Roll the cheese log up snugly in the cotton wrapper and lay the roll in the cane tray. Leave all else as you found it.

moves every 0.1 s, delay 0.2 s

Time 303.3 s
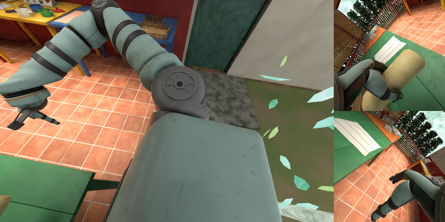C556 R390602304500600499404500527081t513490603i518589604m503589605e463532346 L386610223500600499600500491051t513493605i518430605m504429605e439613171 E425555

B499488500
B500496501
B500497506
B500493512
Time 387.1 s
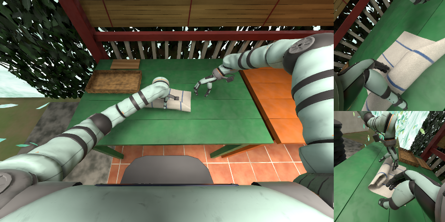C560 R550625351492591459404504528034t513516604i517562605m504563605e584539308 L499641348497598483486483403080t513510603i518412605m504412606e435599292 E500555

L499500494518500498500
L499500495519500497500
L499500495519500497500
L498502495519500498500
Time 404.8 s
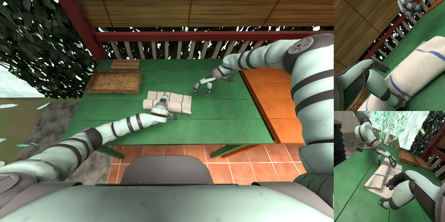C560 R550625351492591459404504528034t513516604i517562605m504563605e584540308 L499643348504593537490537408080t513506603i517415605m504412605e426607281 E500555

hold
hold
hold
hold
hold
Lt501499500
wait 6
Lt500499500
hold
hold
hold
L500500500502500500500t500494503i500501500m500502500
L500502500504500499500t499490502i500504500m500505500
L499502499507499499500t499492501i500503500m500505500
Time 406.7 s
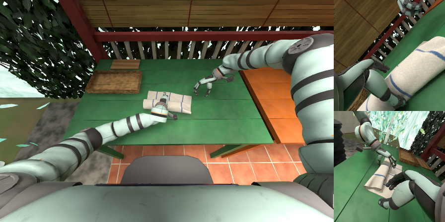C560 R550625351492591459404504528034t513516604i517562605m504563605e584540308 L499643348504593537490537408080t513506603i517414605m504412605e426607281 E500555

L499501499509499499500t500496500i501500499m500505500
L500500498509500499500t500498499m500505500
L500499497509500499500t500497500m500505500
L499499497510500499500t500496500i500492498m500505500
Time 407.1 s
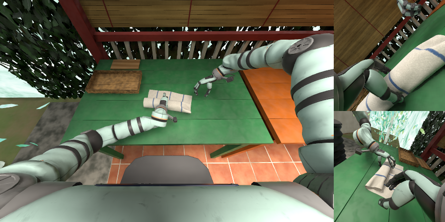C560 R550625351492591459404504528034t513516604i517562605m504563605e584540308 L499644349505588547491547412068t513500605i517421607m504418605e426609279 E500555

L499500498511501499500t500495500m500505500
L500500498t500495500m500505500
L500499499502500500500t500495500m500505500
Lt500495500m500505500
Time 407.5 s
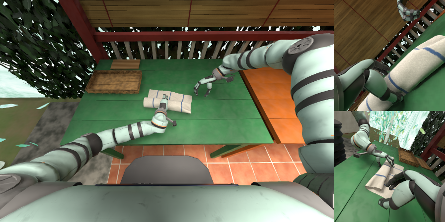C560 R550625351492591459404504528034t513516604i517562605m504563605e584540308 L499644348506581559491559420065t513496604i518414605m504424605e425610277 E500555

Lt500495500m500505500
hold
Lt500499500m500505500
L499499499
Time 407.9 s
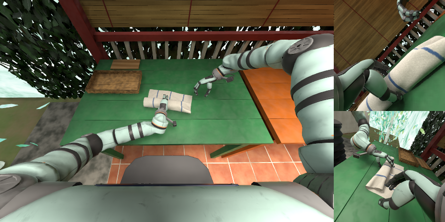C560 R550625351492591459404504528034t513516604i517562605m504563605e583540308 L499644348506580559491560420063t512496604i518413605m504427605e425611276 E500555

Lt501496501i500502501m500501500
L499498500497500500500t501490500i500505501m500503499
L499497500493500501500t501484499i500509502m500505499
L499496501488500501500e501494509
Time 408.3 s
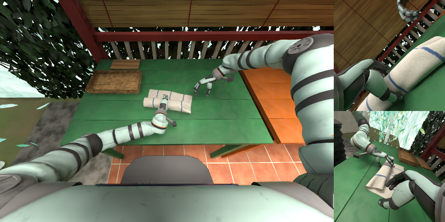C560 R550625351492591459404504528034t513516604i517562605m504563605e583540308 L499644348506581559491559420062t513496605i518414605m504426606e425610276 E500555

L500496502484500501500t500486499i500505501m500507499e502492512
L500495502483500502500t500487499i500503501m500509499e504493512
L500495502483500502500t500488499i500503500m500511499e506493512
L500496502482500501500e507492512
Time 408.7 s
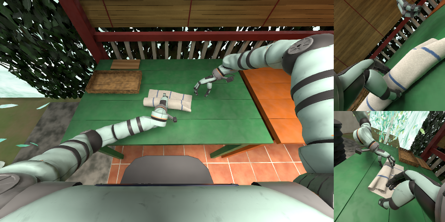C560 R550625351492591459404504528034t513516604i517562605m504563605e584540308 L499643349504591542490542410055t513490604i518422607m504423605e425608279 E500555

L499497501482500501500e508492512
L499498501483500502500t500489499
L500498501483500502500
L500499502482500502500t500488499
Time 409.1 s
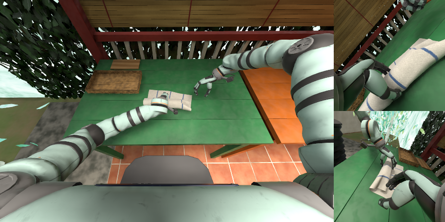C560 R550625351492591459404504528034t513516604i517562605m504563605e584539308 L499642349502598517489517402053t514489605i518422607m503423605e428605284 E500555

L500499502482500502500
L500500501482500502500
L499500501482500501500
L499501501482500501500
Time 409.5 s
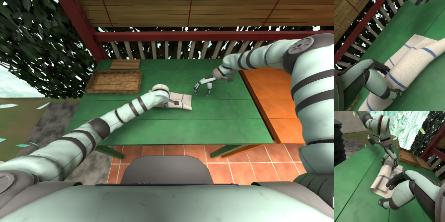C560 R550625351492591459404504528034t513516604i517562605m504563605e584539308 L499642350499600491489491401054t514489605i518422607m503423605e433602289 E500555

L499502501482500502500
L500502501483500502500
L499503501484500502500
L499503501486500502500
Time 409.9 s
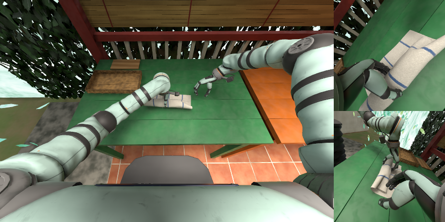C560 R550625351492591459404504528034t513516604i517562605m504563605e584539308 L499642350496594465489465407054t514490605i518422607m503424605e440597294 E500555

L499502500490500501500t499487498
L499501498495500501500
hold
L498501498500499500500
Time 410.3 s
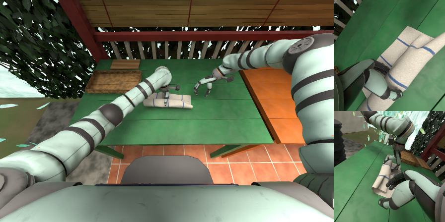C560 R550625351492591459404504528034t513516604i517562605m504563605e583539308 L499642350494586449490449415055t515491605i518422607m503424604e447591298 E500555

hold
hold
L498502498
L498503497
L498504495
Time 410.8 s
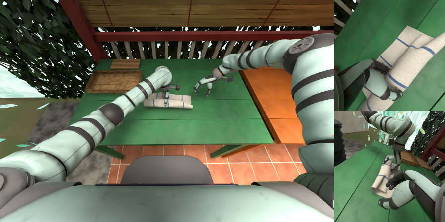C560 R550625351492591459404504528034t513516604i517562605m504563605e584539308 L499642350494586449490448415055t515491604i518422607m503424604e448591298 E500555

L498505495
L498505496
L498504496
hold
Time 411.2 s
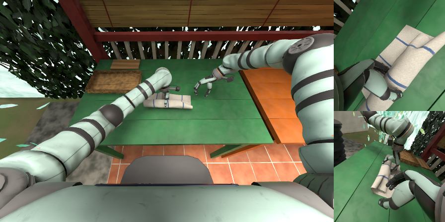C560 R550625351492591459404504528034t513516604i517562605m504563605e583539308 L499643349494586449490448415055t514492604i518423607m503425604e447592298 E500555

hold
hold
hold
L497502499t499488500i500501501m500507501
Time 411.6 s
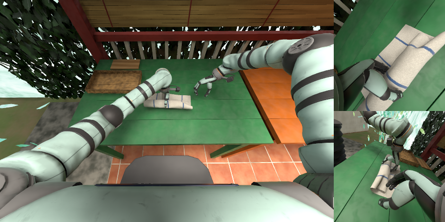C560 R550625351492591459404504528034t513516604i517562605m504563605e583539308 L499643349494586449490448415055t514492604i518423607m503426605e447592297 E500555

L498501500t499500502i500496500m500499502
L498500499503497500500t498513500i500491498m500489501
L498500499506495500500t499516499i500490497m500486500
L498497499511496499500t499515498m500488499e486506496
L499494498515499499500t500507498
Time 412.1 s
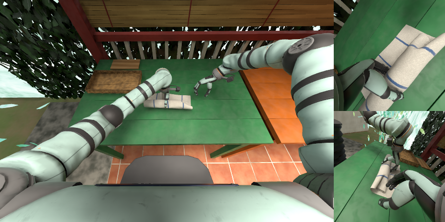C560 R550625351492591459404504528034t513516604i517562605m504563605e583539308 L499643349495586450491450414062t513496606i518419607m503423606e447593297 E500555

L499494496516500499500
L498495496516500499500
L498497496516500499500
L499498495516500499500
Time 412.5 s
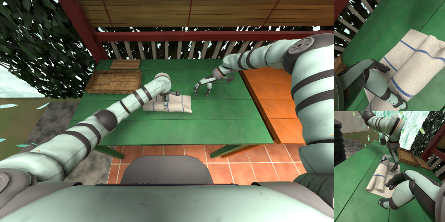C560 R550625351492591459404504528034t513516604i517562605m504563605e584539308 L499643349497595468493468406080t513510603i517416606m503411605e440597294 E500555

L499499495516500499500
L499499496516500499500
L499499496517500499500t500497501
L499500495517500499500
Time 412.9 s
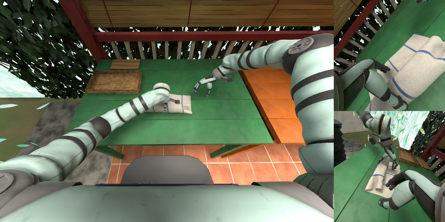C560 R550625351492591459404504528034t513516604i517562605m504563605e584540308 L499642348499600492493492401080t513512603i517416606m503411605e433602289 E500555

L499500495516500499500t500496501
L499501496516500499500
L499502497517500499500t500496501e493505493
L499504497516500499500e494504494
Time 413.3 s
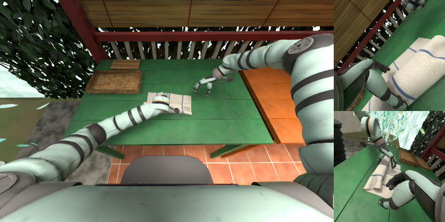C560 R550625351492591459404504528034t513516604i517562605m504563605e584540308 L499642347501599517493517402080t513511603i517416606m503411605e429605284 E500555

L499503498510500499500t500497500
Lt500497500
Lt500497500
Lt500497500
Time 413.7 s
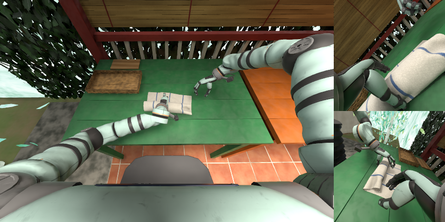C560 R550625351492591459404504528034t513516604i517562605m504563605e584540308 L499643347503593537493537407080t513509603i518416606m503411605e426607281 E500555

hold
Lt501498500
hold
hold
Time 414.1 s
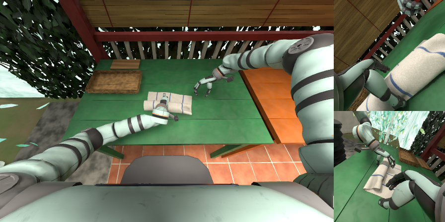C560 R550625351492591459404504528034t513516604i517562605m504563605e584540308 L499643347503593537493537407080t513506603i518415606m503411605e426607281 E500555

hold
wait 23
Lt501500500
hold
hold
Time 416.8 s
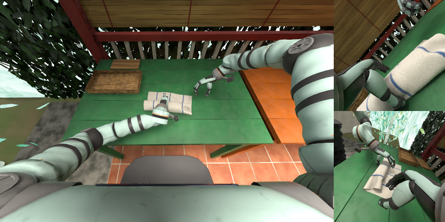C560 R550625351492591459404504528034t513516604i517562605m504563605e584539308 L499643347503593537493537407080t513506603i518414605m503411605e426607281 E500555

hold
hold
hold
hold
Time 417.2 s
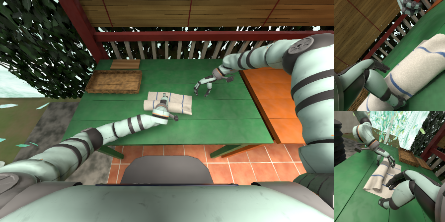C560 R550625351492591459404504528034t513516604i517562605m504563605e584539308 L499643347503593537493537407080t514506603i518414605m503411605e426607281 E500555

hold
hold
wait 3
Lt500499500
hold
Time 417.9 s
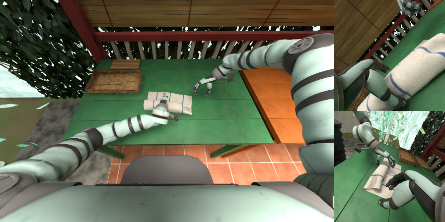C560 R550625351492591459404504528034t513516604i517562605m504563605e584539308 L499643347503593537493537407080t514506603i518413605m503411605e426607281 E500555

hold
hold
hold
hold
Lt499500500
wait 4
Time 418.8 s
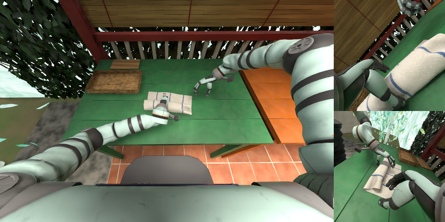C560 R550625351492591459404504528034t513516604i517562605m504563605e584539308 L499643347503593537493537407080t513506603i518413605m503411605e426607281 E500555

Lt500503501
hold
Lt500503500
Lt500496501i500501500m500502500
L499500497502501500500t500492501i500504500m500505500
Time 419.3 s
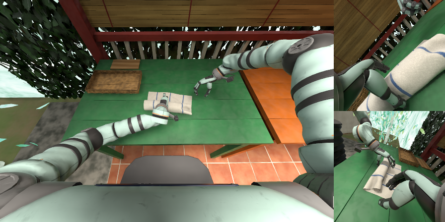C560 R550625351492591459404504528034t513516604i517562605m504563605e584539308 L499643347503593537493537407080t513509604i518413605m503411605e426607281 E500555

L498501494504502500500t500492501i500503500
L497501492506501499500t500494500i500500499m500505500
L497500492508500499500t500495500m500505500
L497500493509500499500t500496500m500505500
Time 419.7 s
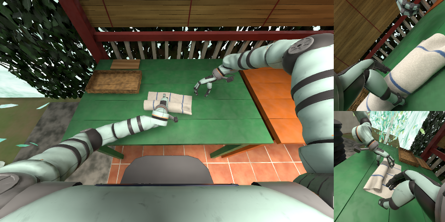C560 R550625351492591459404504528034t513516604i517562605m504563605e584539308 L499644346503592540492540409072t513502605i517420607m503415605e425608280 E500555

L498500494509500499500t500494500i500493498m500505500
L499499496508500499500i500492498m500505500
L499499497507500500500t500495500m500505500
L499499498505500500500t500495500m500505500
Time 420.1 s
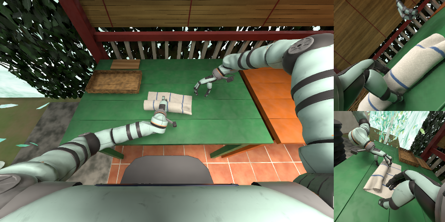C560 R550625351492591459404504528034t513516604i517562605m504563605e584539308 L498644344505586551493551414064t513497605i517420607m503421605e423610277 E500555

Lm500505500
Lt500496500m500505500
Lt500501500
Lt500499500i500501501m500501500
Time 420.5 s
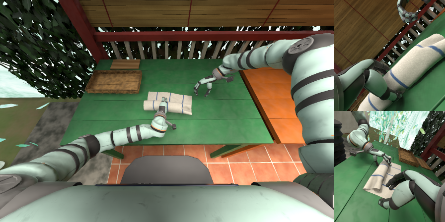C560 R550625351492591459404504528034t513516604i517562605m504563605e584540308 L498644343505582557493557418061t513493605i517413605m503424605e423611275 E500555

Lt500493500i500505502m500503500
Lt500487499i500508502m500504499
Lt501486499i500508502m500506500
hold
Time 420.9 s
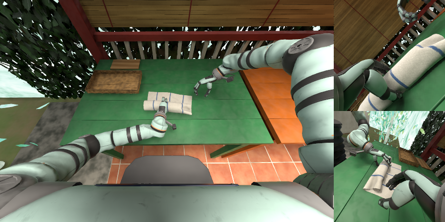C560 R550625351492591459404504528034t513516604i517562605m504563605e584540308 L498644343505582557493557418059t513492605i517416606m503423605e423611275 E500555

Rt500501500i500498500m500499500 Lt500487498i500502500
R497499498501501501500t500505500i500495500m500496500 L500498500497500500500
R494499497501501503500i500495500m500496500 L500498501494500500500t500488499
R490499495501501506500t500504500i500495500m500496500 L500497502489500501500m501508499e501495509
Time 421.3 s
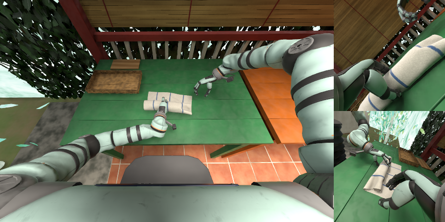C560 R550625351492591460404504528033t513516604i517561605m504562605e584540308 L498644343505583556493556418055t513490604i517422607m503422606e423611275 E500555

R487500494501501508500t500504500i500494500m500496500 L500497503485499501500t501487499e503493511
R486501494501502508500t500504500i500494500m500496500 L500498503483499501500
R485501493501502508500t500504500i500494500m500496500 L500498503483500502500
R484500492501502509500t500504500i500494500m500496500 L500499503483500502500
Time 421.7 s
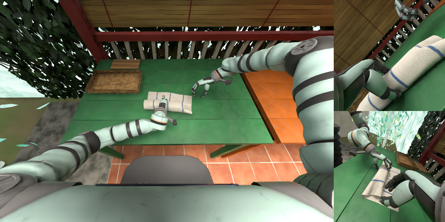C560 R545625349483590461405494530021t513522604i517554606m504557605e585540307 L498644344504591541493541409054t513489605i517422607m503422605e424609278 E500555

R485500493501502509500t500504500i500494500m500496500 L499500503483500501500
R486501494501501509500t500504500i500494500m500496500 L499500503482500501500
R486501494501501509500t500504500i500494499m500496500 L500501503482500501500e510491514
R485500494501502509500t500504500m500495500 L500501503482500501500
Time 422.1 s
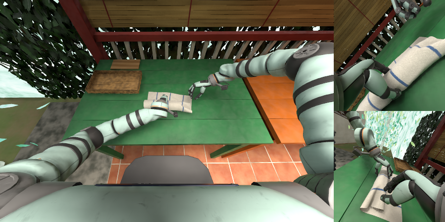C560 R538626347470588463407482532010t513527604i517547606m504552605e588543307 L498643345501599517492517402054t514488605i517420607m504421605e427607282 E500555

R485501493501502509500t500504500i500497500m500495500 L499501503482499502500
R485501494501502509500t500505500m500495500 L499502503483499502500m500509500
R485501494501502509500t500505500m500495500 L499503503483500501500
R484500493501502509500t500505500 L499503502482500501500
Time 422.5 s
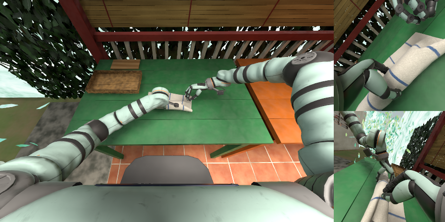C560 R531627345458584465411469534001t513531605i517542605m504546605e590548306 L498643347499600491492491401055t514489605i517420607m504422605e432603288 E500555

R484500493502501508500t500506498i500495498m500498499 L499504502482500502500
R485503496501501506500t502518492i499487494m500495497 L499504502482499502500
R485506498t504529484i498480490m500491495 L499505502483499501500
R486506499t505533480i498477487m501490494 L498505501486500501500
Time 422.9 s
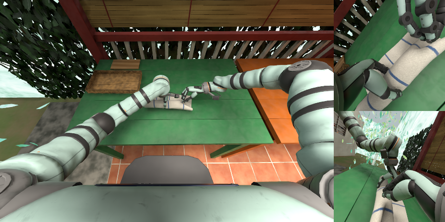C560 R524628343447578468416458535000t513535605i518542605m504542605e591553305 L498643348497594467493466406055t514490605i517420607m503423605e438598293 E500555

R489504499 L498504500489500501500
R494502499t507527482 L498503499493499501500
Rt507526483
hold
